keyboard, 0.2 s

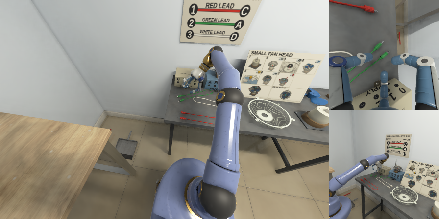R 147 472 578, -53 82 -19, -68 -28 68, 43, tips 0 -36 139, 23 13 132, -23 13 132. Base. Camera 1351, 0 76 64, 100 0 0

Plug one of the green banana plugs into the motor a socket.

> d8 f2 w14 e1 j1 x11 thumb 0 6 -1
